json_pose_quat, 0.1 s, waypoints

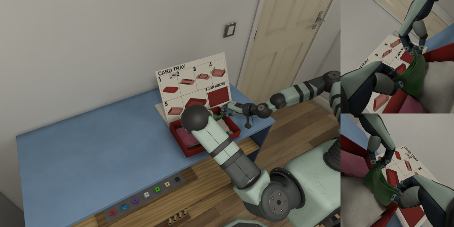R 550 -27 92, 40 21 -89, 80 40 45, 0, tips 14 37 102, 18 50 105, 3 48 105, -11 44 102. L 553 75 91, 43 -23 -87, -77 41 -48, 0, tips 14 -36 102, 17 -48 105, 3 -48 104, -10 -43 102. Base. Camera -58 579 911, 63 -31 -71, -44 -90 0
{"right": {"position": [0.550, -0.027, 0.092], "rotation": [0.121, 0.511, 0.827, 0.199], "gripper": 0.000, "thumb": [0.014, 0.037, 0.102], "index": [0.018, 0.050, 0.105], "middle": [0.003, 0.048, 0.105], "ring": [-0.011, 0.044, 0.102]}, "left": {"position": [0.553, 0.075, 0.091], "rotation": [0.129, -0.497, 0.831, -0.214], "gripper": 0.000, "thumb": [0.014, -0.036, 0.102], "index": [0.017, -0.048, 0.105], "middle": [0.003, -0.048, 0.104], "ring": [-0.010, -0.043, 0.102]}, "base": [0.000, 0.000, 0.000]}

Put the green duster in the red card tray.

{"right": {"position": [0.534, -0.025, 0.082], "thumb": [0.015, 0.048, 0.097], "index": [0.017, 0.039, 0.101], "middle": [0.004, 0.044, 0.103]}, "left": {"position": [0.540, 0.071, 0.081], "thumb": [0.015, -0.048, 0.097], "index": [0.017, -0.036, 0.100], "middle": [0.004, -0.044, 0.103], "ring": [-0.010, -0.044, 0.102]}, "base": [0.000, -0.001, 0.000]}
